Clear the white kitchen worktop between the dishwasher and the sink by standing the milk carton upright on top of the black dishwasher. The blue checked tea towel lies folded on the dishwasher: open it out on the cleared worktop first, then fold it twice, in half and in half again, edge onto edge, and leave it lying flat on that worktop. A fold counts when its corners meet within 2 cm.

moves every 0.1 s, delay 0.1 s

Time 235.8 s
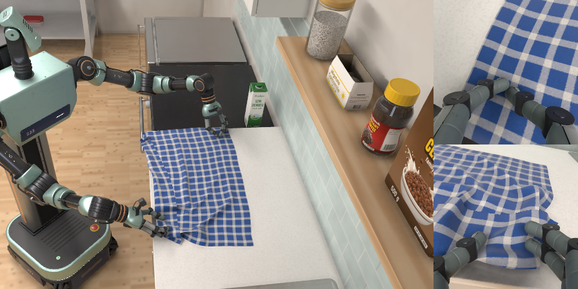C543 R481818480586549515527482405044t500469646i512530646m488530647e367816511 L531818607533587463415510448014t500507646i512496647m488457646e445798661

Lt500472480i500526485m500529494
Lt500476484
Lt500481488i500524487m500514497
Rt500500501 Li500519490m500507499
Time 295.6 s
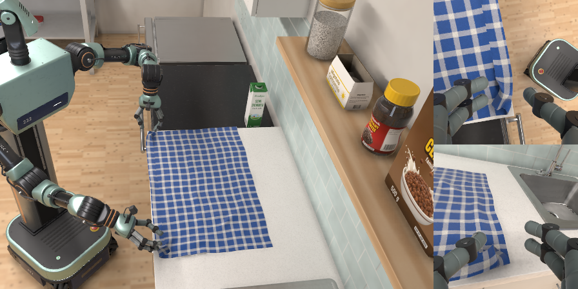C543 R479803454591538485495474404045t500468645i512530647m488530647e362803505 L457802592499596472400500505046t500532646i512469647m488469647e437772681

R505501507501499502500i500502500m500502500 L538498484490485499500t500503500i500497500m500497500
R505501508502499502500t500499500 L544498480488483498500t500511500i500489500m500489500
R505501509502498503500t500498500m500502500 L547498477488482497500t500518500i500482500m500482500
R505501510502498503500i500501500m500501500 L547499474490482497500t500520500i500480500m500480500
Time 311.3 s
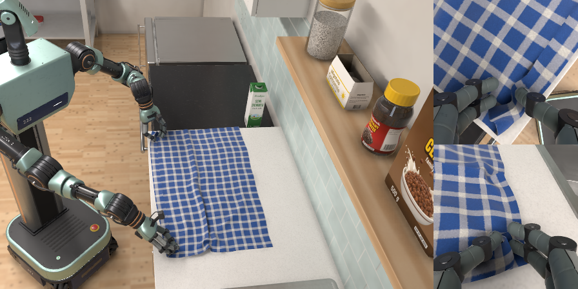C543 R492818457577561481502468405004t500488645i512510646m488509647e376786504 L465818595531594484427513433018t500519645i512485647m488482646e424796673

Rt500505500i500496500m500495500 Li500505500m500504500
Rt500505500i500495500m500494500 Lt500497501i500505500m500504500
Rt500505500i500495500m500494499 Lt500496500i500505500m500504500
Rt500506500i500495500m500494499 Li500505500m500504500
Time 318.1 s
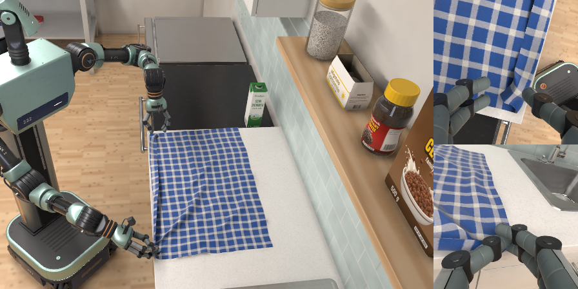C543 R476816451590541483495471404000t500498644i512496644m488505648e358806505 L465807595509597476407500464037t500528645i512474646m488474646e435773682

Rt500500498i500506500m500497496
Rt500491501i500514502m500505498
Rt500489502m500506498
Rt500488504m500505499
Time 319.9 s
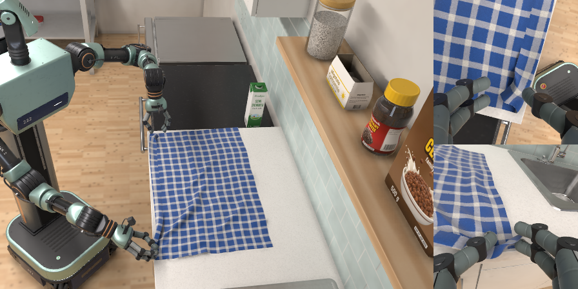C543 R476816451590541483495471404021t500480645i512519646m488519646e358806505 L465807595509597476407500464037t500528645i512474646m488474646e435772682

R498498499t500496500i500504500m500504500
R496497499
R493495499t500494500i500506500m500506500
R489493499t500495500
R488490499500500502500t500494500i500506500m500506500
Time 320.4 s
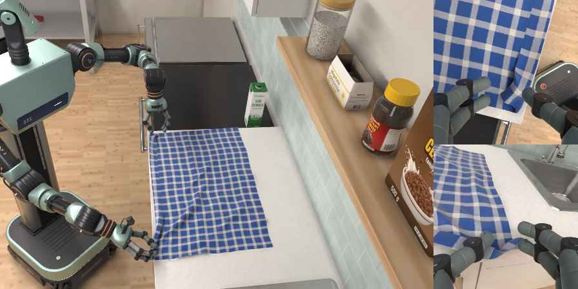C543 R475815451590541483495471404029t500476645i512523646m488523646e358807505 L465808595509597476407500464037t500528645i512474646m488474646e435772682

R490487499499500506500
R494484500498500509500t500496500i500504500m500504500
R497481502498500512500
R499482502498500513500
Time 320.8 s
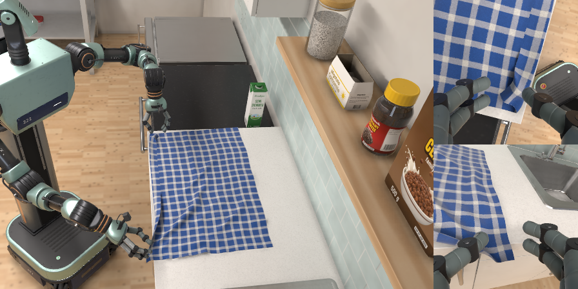C543 R471810451586548482498469405041t500471645i512528646m488528646e358806505 L465807595509597476407500464037t500528645i512474646m488474646e435772682

R500486501498500510500m500501500
R499492501499500507500
hold
R499497500
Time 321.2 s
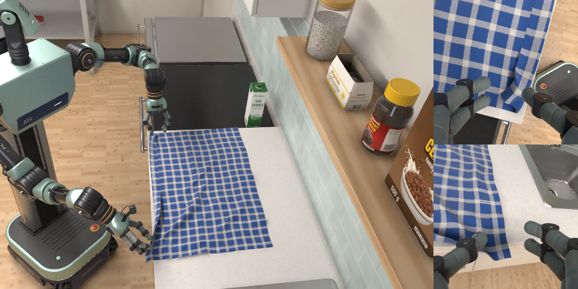C543 R471805452578560481503467406043t500469645i512529646m488530646e364800504 L465808595509597476407500464037t500528645i512474646m488474646e435773682

hold
hold
L499498492497502499500t500506500i500493500m500493500
L499497481494505498500t500505500i500495500m500495500
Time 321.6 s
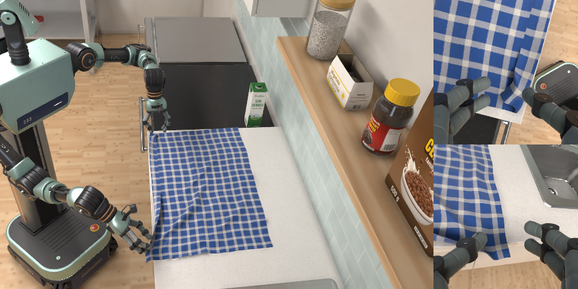C543 R471805452577561481503467406043t500469645i512530646m488530646e365800504 L465807595509597476407500464037t500528645i512474646m488474646e435772682

L499497469491508497500t500512500i500487500m500487500
R498500499 L500496458488510497500
L500495450486510496500
L500495444485511496500
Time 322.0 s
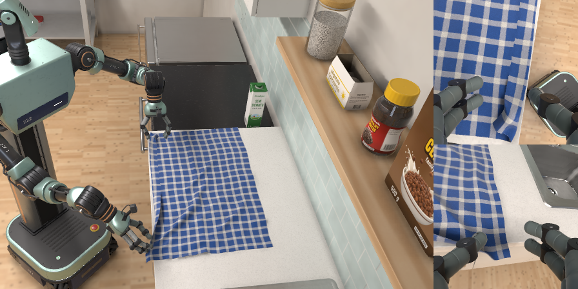C543 R471805452577561481503467406043t500469645i512530646m488530646e365800504 L466806582509592462403499475057t500538645i512464647m488464646e434793666

L499494441484511497500
L499494440483510497500
L501495440485508498500
L503497441490508498500
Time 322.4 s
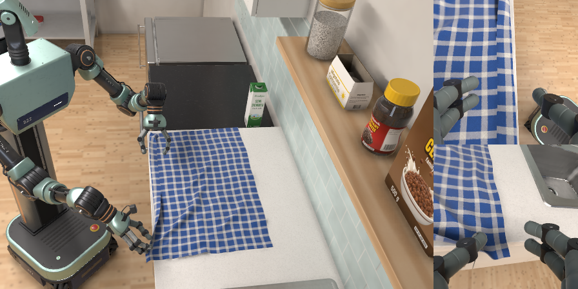C543 R471805451577561481503467406043t500469645i512530646m488530646e365800504 L466804555504580440400499492063t500540645i512461646m488460646e427812636

L505499439496508499500
L507501438502508499500
L507501440507510498500
L507501441511511497500
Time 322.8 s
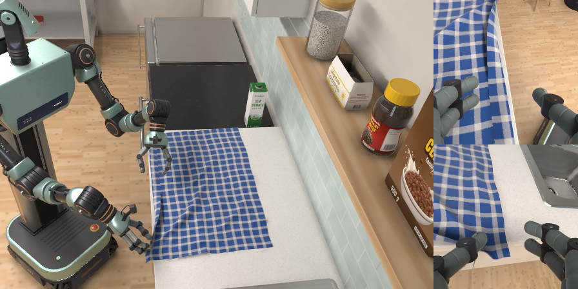C543 R471805451577561481503467406043t500469645i512530646m488530646e365800504 L468804528497575434400500505063t500540645i512461646m488460646e422812603

R499498501 L507501448511511497500
L506501455511512496500
L506501461511512496500
L506502465509511496500
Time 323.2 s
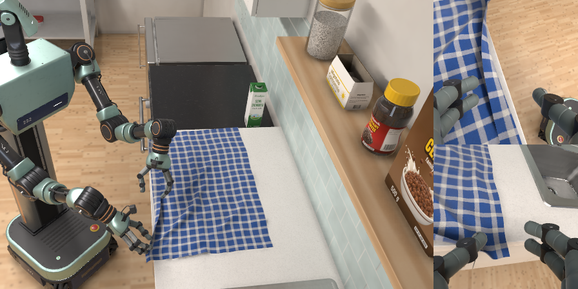C543 R471805451577561481503467406043t500469645i512530646m488530646e365800504 L471805504489585449403501524063t500540645i512461646m488460646e424795578

L505505471507509497500
L505508476506508497500
L503513485504506498500
L501519494500504499500
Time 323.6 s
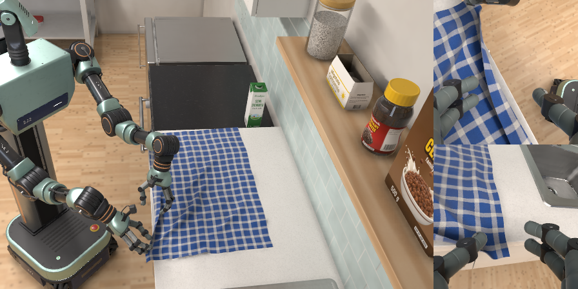C543 R471805451577561481503467406043t500469645i512530646m488530646e365800504 L472808490485591462408501540063t500540645i512461646m488460646e428776568

L499519502497502500500
L496516506496502501500
L491509508495502501500
L487504509495502502500
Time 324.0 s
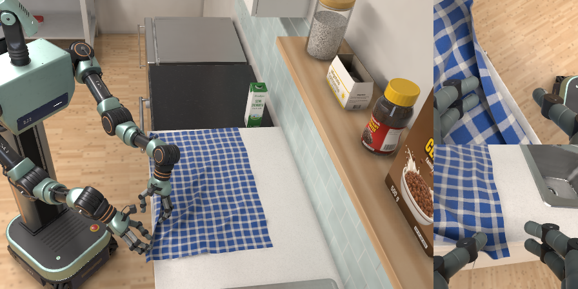C543 R471805451577561481503467406043t500469645i512530646m488530646e365800504 L472816489483591461411502545063t500540645i512461646m488460646e428778569

L485501509495503502500
L485499511495503502500
L487499514495501502500
L490500517496500502500
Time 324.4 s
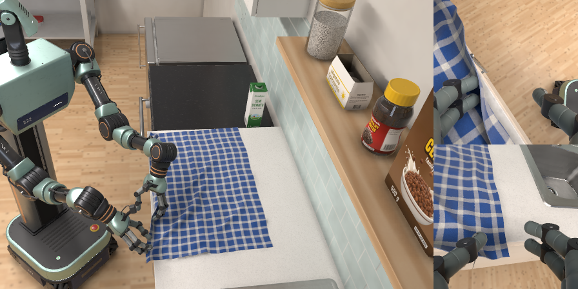C543 R471805451577561481503467406043t500469645i512530646m488530646e365800504 L466817493479587455412503548063t500540645i512461646m488460646e423789573

L492500519497500501500
L494499521498500501500
L494499523498499501500
L495499522498499501500
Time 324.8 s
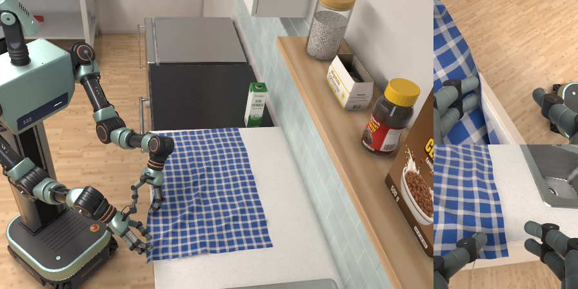C543 R471805451577561481503467406043t500469645i512530646m488530646e365800504 L462817501478584451412504547063t500540645i512461646m488460646e419798578

L495500522498499501500
L495500522498499501500
L494499521498499501500
L495499520499499501500
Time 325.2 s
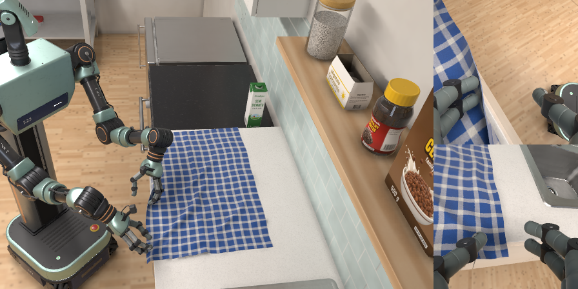C543 R471805451577561481503467406043t500469645i512530646m488530646e365800504 L460817510478582447411505545063t500540645i512461646m488460646e417805585

L496499516499499501500
L497499510
L498500506
hold
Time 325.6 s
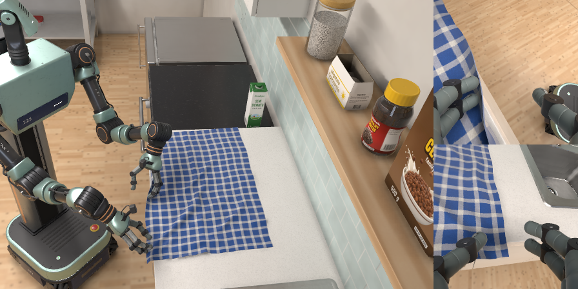C543 R471805451577561481503467406043t500469645i512530646m488530646e365800504 L459817517478581445410505544063t500540645i512461646m488460646e416809590

hold
hold
hold
L498499506499500500500
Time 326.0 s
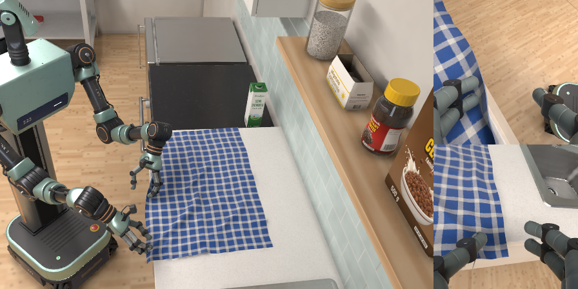C543 R471805451577561481503467406043t500469645i512530646m488530646e365800504 L459817517478581446410505544063t500540645i512461646m488460646e416809590

L497499513
L496499522498500501500
L495499528
L495499532498500501500
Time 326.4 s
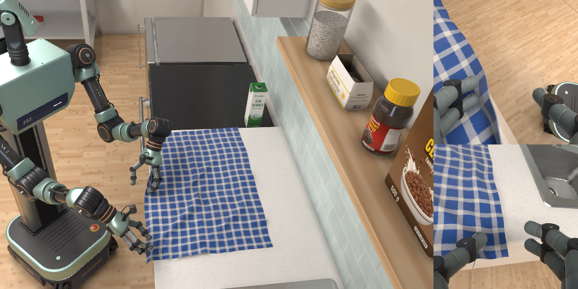C543 R471805451577561481503467406043t500469645i512530646m488530646e365800504 L458817524477580444410505544063t500540645i512461646m488460646e416811595

L495499533498501501500
L494500532
L494499532
L494499532501500500500
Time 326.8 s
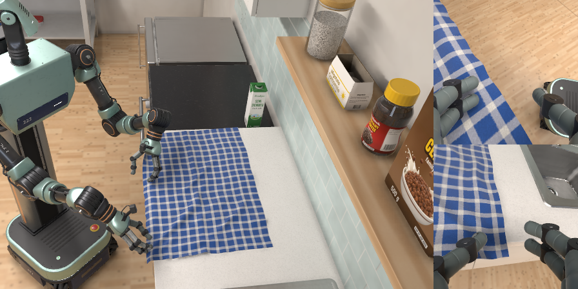C543 R471805451577561481503467406043t500469645i512530646m488530646e365800504 L456817538476578443410505544063t500540645i512461646m488460646e417816610

L494499532502500499500
L493499532503500499500
L493499533504500499500
L494499532505500499500
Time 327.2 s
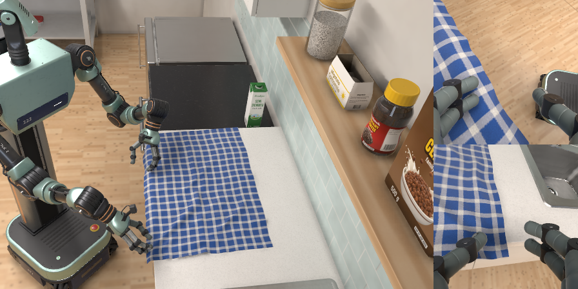C543 R471805451577561481503467406043t500469645i512530646m488530646e365800504 L453817552478581445410505544063t500540645i512461646m488460646e420817627

L493499532506500498500
L493499531506500498500
L493499532506500498500
L493499531507500498500
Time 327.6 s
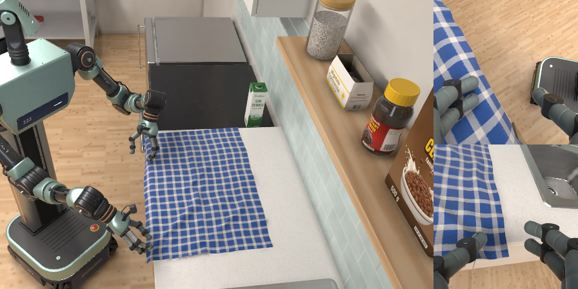C543 R471805451577561481503467406043t500469645i512530646m488530646e365800504 L451817567480586452410504544063t500540645i512461646m488460646e422813645

L493499530508500498500
L494499529509500498500
L494499528509500497500
L493499526508500497500
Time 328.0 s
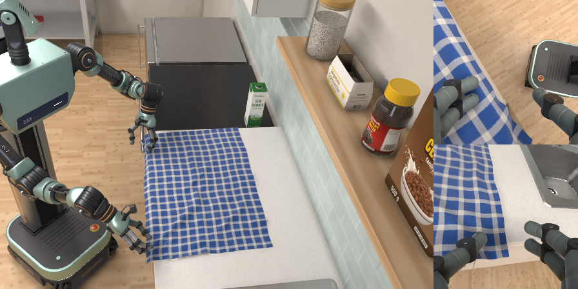C543 R471805452577561481503467406043t500469645i512530646m488530646e365800504 L449817580484592463410502544063t500540645i512461646m488460646e426804661

L493499526508500498500
L494499524507500498500
L494499522507500498500
L494499521507500498500
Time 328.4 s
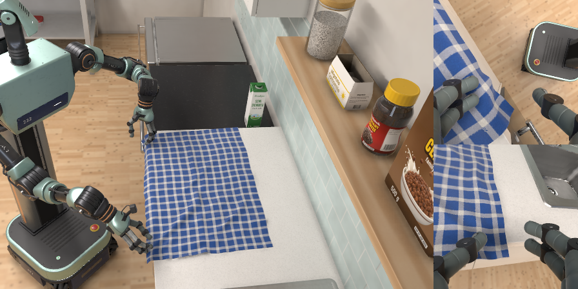C543 R471805452577561481503467406043t500469645i512530646m488530646e365800504 L446817591488596474410500544063t500540645i512461646m488460646e429790676

L496498519506500498500
L501495513
L506492504
L512489497499500500500
